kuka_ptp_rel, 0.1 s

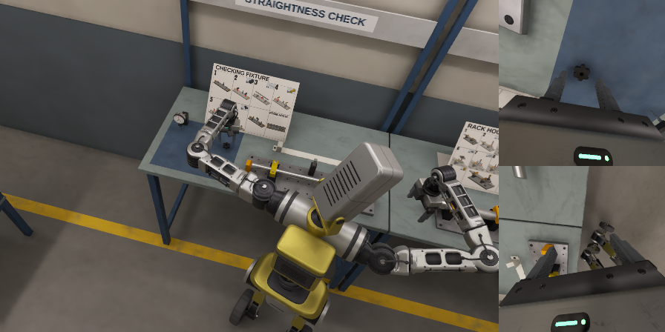R joints 129 64 -108 113 -68 100 -79, 370 -282 200, 0 0 -100, -80 -60 0, 100. L joints 96 91 -96 85 -90 91 23, 348 568 58, -1 0 -100, -47 88 0, 54. Torso joints 371. Base. Camera -634 -30 1348, 56 26 -79, 52 -85 8

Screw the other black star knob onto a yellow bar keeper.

L: PTP_REL {A1 -0.06, A2 -0.09, A3 -0.05, A4 -0.24, A5 0.03, A6 -0.10, A7 -0.15}
